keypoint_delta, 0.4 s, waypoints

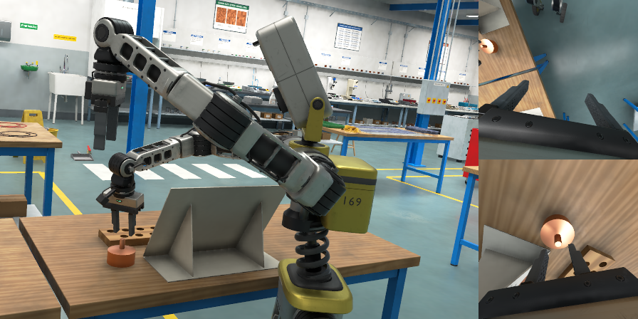R -281 534 1516, 6 98 20, -96 0 28, 40. L -251 189 1069, 0 100 0, 5 0 -100, 110. Base. Camera 637, 2 18 98, 99 -12 0

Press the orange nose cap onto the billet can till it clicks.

R500510500500500501500500501 L500500500 B500500500
